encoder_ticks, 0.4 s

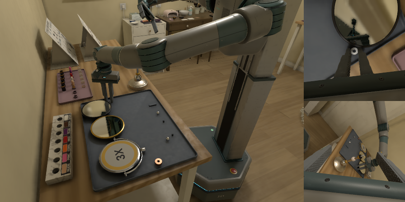R joints 76 86 -85 107 -22 73 -143, 435 -334 307, -10 94 -33, 61 32 72, 128. L joints 78 14 -98 69 -98 75 134, 696 59 18, 1 0 -100, 98 -21 1, 19. Torso joints 744. Base. Camera 561 920 614, -9 -81 -58, -99 11 0
2909,3022,1087,3263,1800,2877,423,128,2935,2209,932,2830,937,2904,3577,19,744,0,0,2048

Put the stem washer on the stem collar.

2909,3022,1086,3263,1800,2877,422,128,2982,2226,949,2887,961,2948,3579,0,744,0,0,2048
